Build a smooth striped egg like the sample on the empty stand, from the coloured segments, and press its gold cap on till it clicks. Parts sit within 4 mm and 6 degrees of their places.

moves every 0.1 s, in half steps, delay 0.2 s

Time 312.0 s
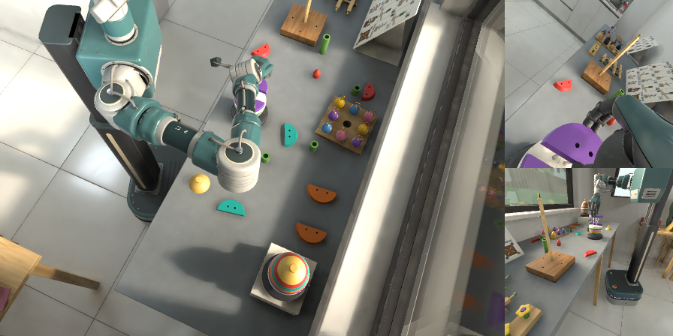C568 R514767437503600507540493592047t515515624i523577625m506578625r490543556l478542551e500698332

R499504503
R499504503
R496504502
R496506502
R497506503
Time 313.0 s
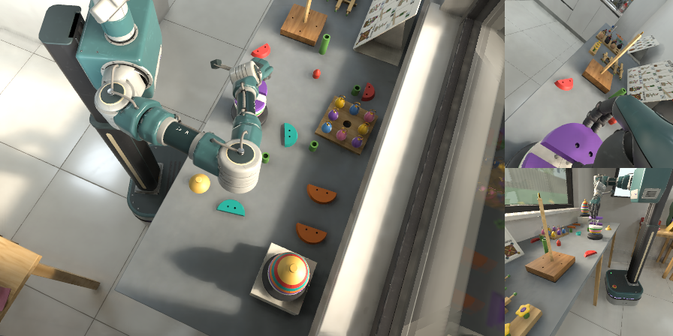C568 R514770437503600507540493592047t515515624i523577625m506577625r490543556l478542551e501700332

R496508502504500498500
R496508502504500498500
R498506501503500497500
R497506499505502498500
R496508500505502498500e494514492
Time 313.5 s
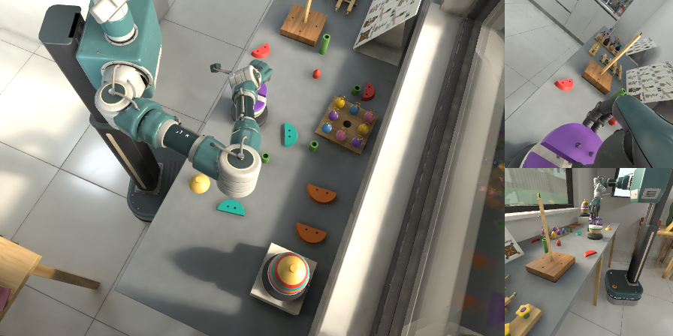C568 R514772437504599510539489591047t515515624i523577625m506577625r490543556l478542551e500704330

R496510502504500498500
hold
hold
hold
R498500501
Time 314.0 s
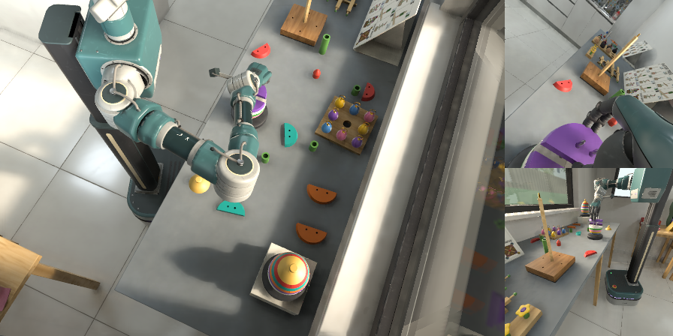C568 R513774437506599513540486591047t514515624i523577625m506577625r490543556l478542551e499707329

R498504501
R498506501
R498506501
R498506501
R498506501
R498506501
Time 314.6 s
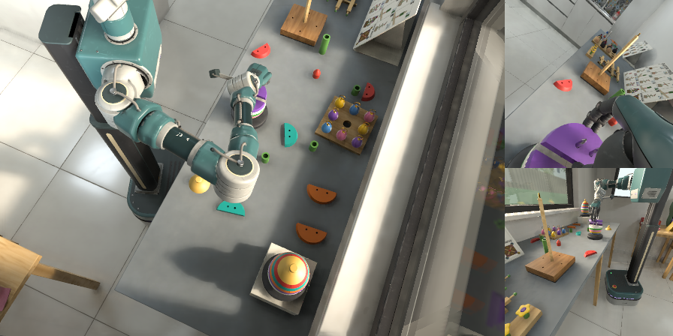C568 R514775436506599513540486591047t514515624i523577625m506577625r490543556l478542551e499708328

hold
R498502501
hold
R498500501
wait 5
Rt500508499i499495499m501496499
Rt500501500i500499500m500499500
Rt500499500i500501500m500501500
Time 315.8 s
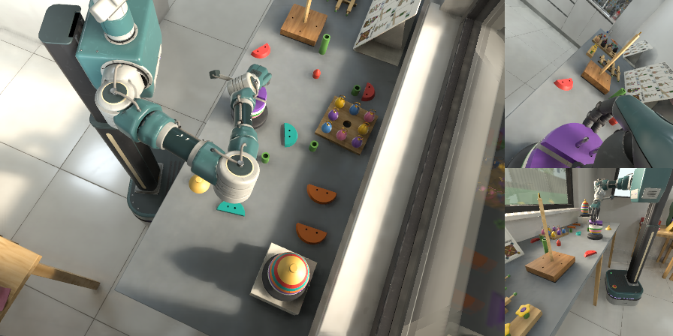C568 R514776436506599513540486591047t514515624i523578625m506578625r490543556l478542551e499709328

Rt500498500i500501500m499501500
Rt500498500i500502500m500502500
Rt500497500i500502500m500502500
Rt500496500i500503500m500503500
Rt499496500
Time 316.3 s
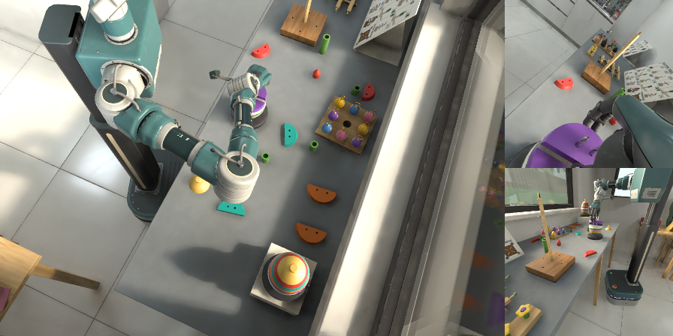C568 R514776436506599513540486591052t515513624i523580625m506580626r490543556l478542551e499709328

Rt499497500
hold
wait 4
R497486503
R497470503
R496454502t500501500
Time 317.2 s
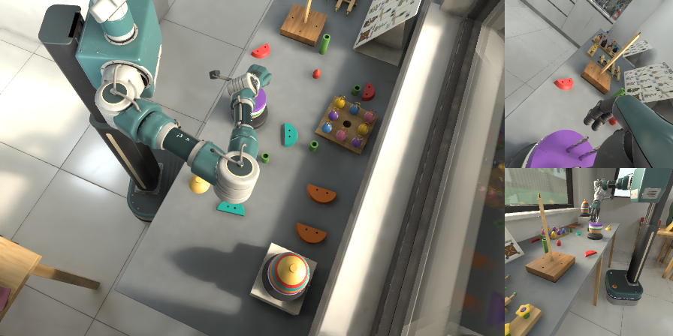C568 R514776436506599513540486591059t515509624i523583625m506583626r490544555l478542551e499708328

R500444500500502500500r500499501l500500501
R507446490500510500500t500502500r500500503l500499503
R514456478500522500500r500498504
R518476468500530500500r500498507l501498506
R521492464500534500500t501500500r500498507l501498506
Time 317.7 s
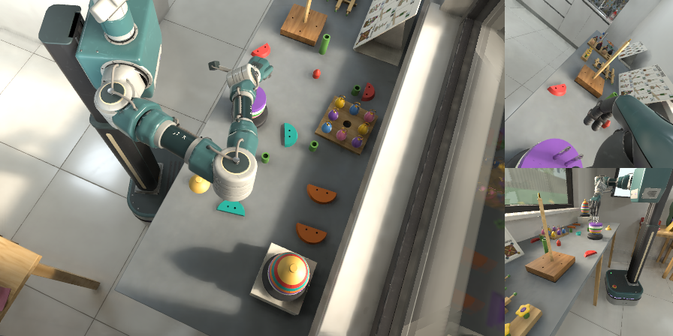C568 R515763435507599513545485588058t514510624i523583625m506583626r490543557l478541553e496700325

R523500463500536500500e484508479
R523500463498536501500m501500500r500499503l500500502
R523498463497536499500
R523498463499536498500
R523500463500536500500
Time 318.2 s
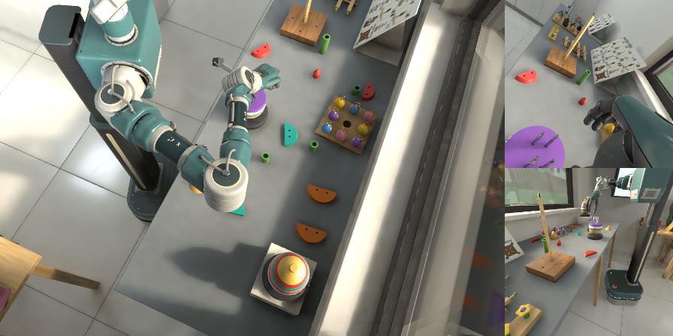C568 R521761425510599511569486571057t515510624i523583625m506583626r490541565l479539559e493702321

R523500463498536501500
R523500463498536501500
R523500463500536500500
R523498463500536500500e496498495
R523498463498536501500
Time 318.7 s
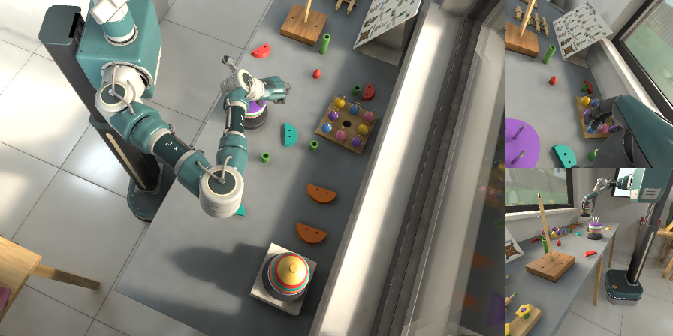C568 R528761414512599506589486544057t515510624i523583625m507583626r490540566l479539559e491704318

R524500465497536499500
R524502465500536500500
R523504468500536500500
R521506469498536501500
R522510470498536501500e509502511
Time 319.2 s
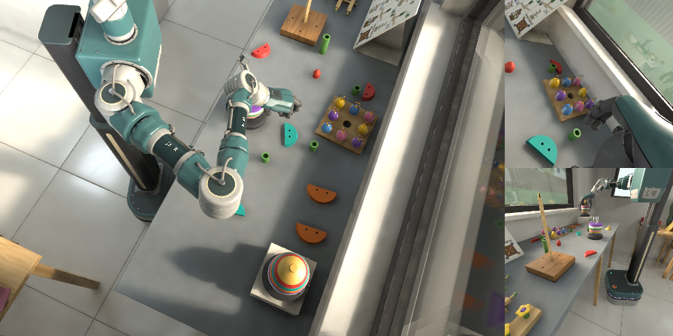C568 R535761403513599502598486511057t515510624i523583625m507583626r490540566l479539559e490705317

R522512470500536500500e508502507
R520512471499536498500
R518514472498536501500
R518516472498536501500
R520516471500536500500
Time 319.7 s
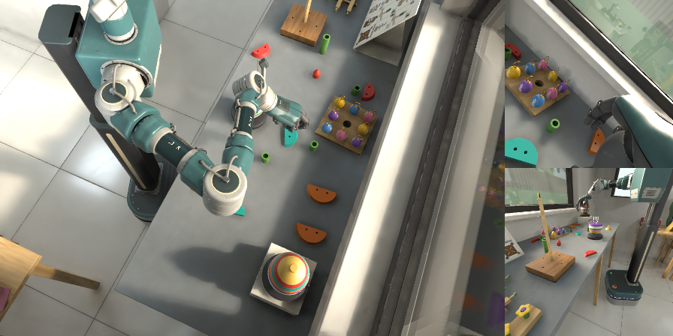C568 R541764394513599498596487477057t515510624i523583625m507583626r490540566l479539559e493707320

R520514471500536500500
R519514474500536500500e511508515
R519514474500536500500e512506517
R521514473498536501500
R520514471498536501500
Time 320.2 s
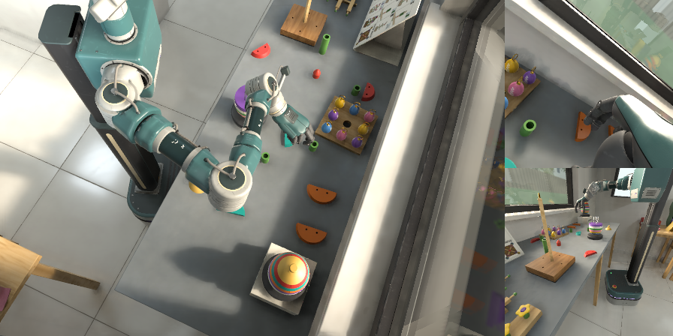C568 R547769385511599494583488446057t515510624i523583625m507583626r490540566l479539559e496710324

R520514471499534498500
R520514471500534500500
R520516471500536500500
R521516473500536500500
R520516471500536500500e510508517
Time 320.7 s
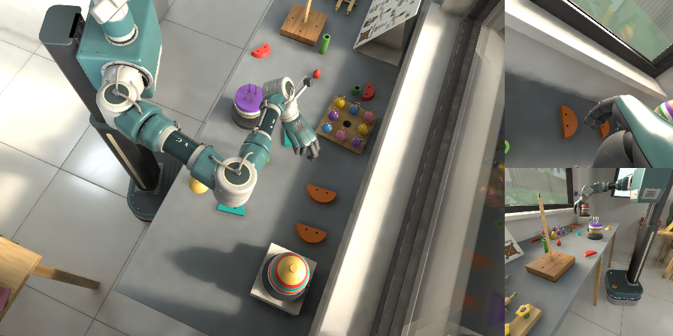C568 R553773377508599491561488421057t515510624i523583625m507583626r490540566l479539559e498714327

R520514471500536500500e511496519
R520514471500536500500e515490524
R520516471500536500500e515488524
R522516472500536500500e513492525
R523516470499536498500e514502526
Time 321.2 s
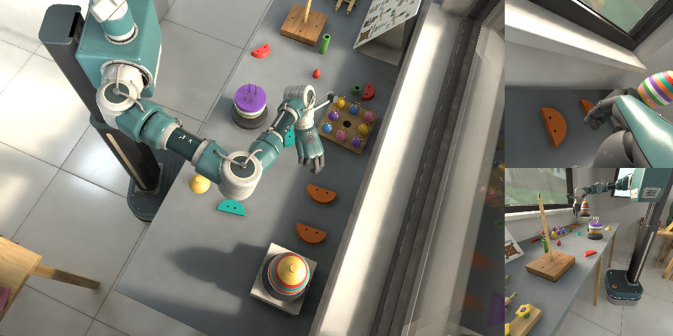C568 R559777368504599489530489405057t515510624i523583625m507583626r490540566l479539559e501715332

R523524470500536500500
R525528469500534500500
R526532466500534500500
R528538465502536499500
R529542467501534497500
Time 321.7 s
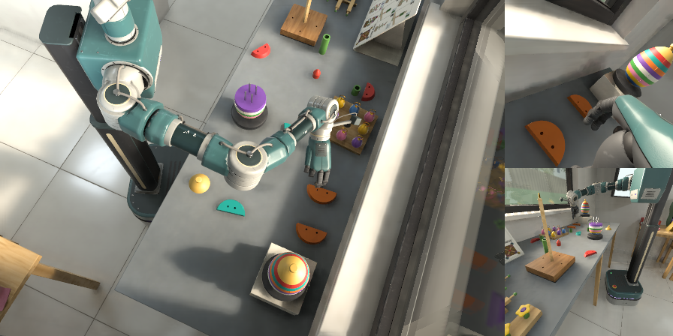C568 R566785358499599489493489401057t515510624i523583625m507583626r490540566l479539559e505718341

R521546475499526498500
R511548486500516500500
R504542494500508500500
R499530498
R498516501499500498500
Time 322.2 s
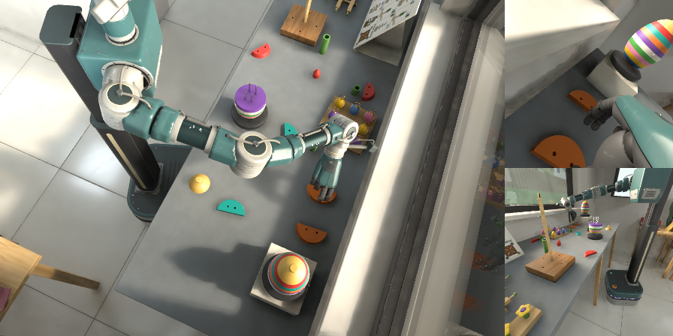C568 R572796351497599491470490405057t515510624i523583625m507583626r490540566l479539559e507726351

hold
R496498502
hold
hold
hold
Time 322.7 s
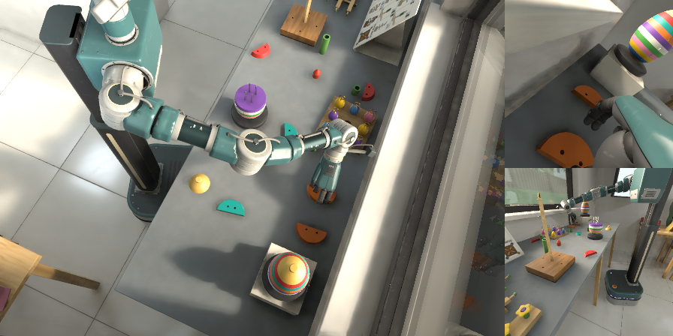C568 R572801351497600490469490405057t515510624i523583625m507583626r490540566l479539559e507729353

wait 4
Rt500498500i500503500m500503500
R496502502
R496506502
R495510502
R495510502
R496508502
R499508503
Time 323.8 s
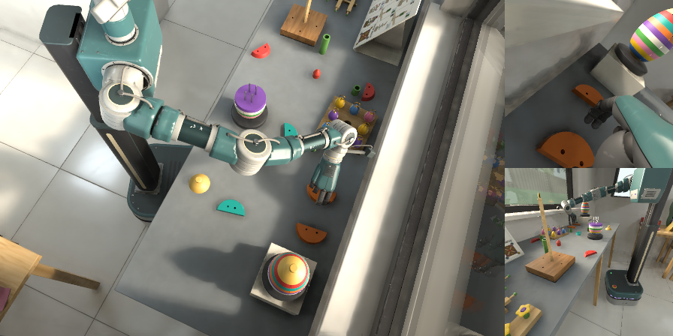C568 R572802351497599490469490406062t515509624i523585625m507585626r490540566l479539559e507729354

R497508503
R497508503
R496508502
R496508502e501500513
R496508502
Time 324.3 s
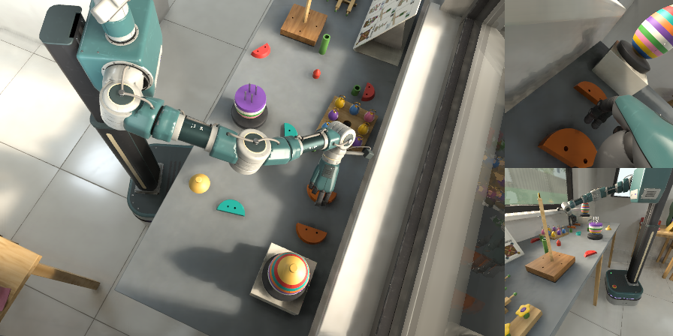C568 R572805351497599490469490405062t515509624i523585625m507586626r490540566l479539559e507731355

R498508501
R498510501
R498508501
R496504502
R496502502
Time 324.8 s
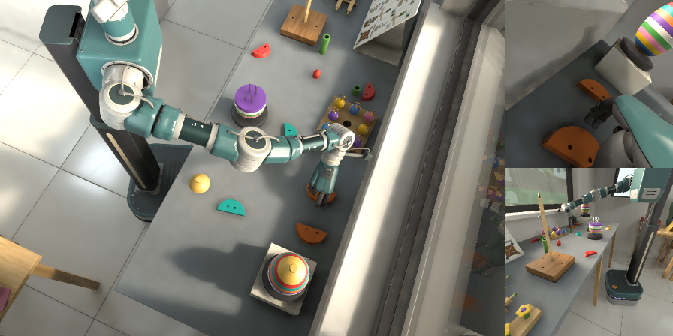C568 R572808351497599490469490406062t515509624i523585625m507586626r490540566l479539559e507732357

R496502502
hold
hold
hold
hold
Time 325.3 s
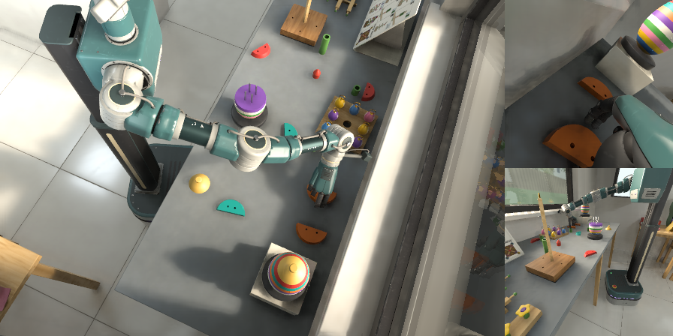C568 R572809351497599490469490405062t515509624i523585625m507586626r490540566l479539559e507733358

R498500501t500506500i500495500m500494500
Rt500512500i500489500m500489500
Rt500512500i500488500m500488500
Rt500502500i500499500m500499499
Rt500505499i500499500m499498499r500501499l500500499
Rt501510498i500498499m499497498r500500497l500500497
Rt501511498i500496499m500495499
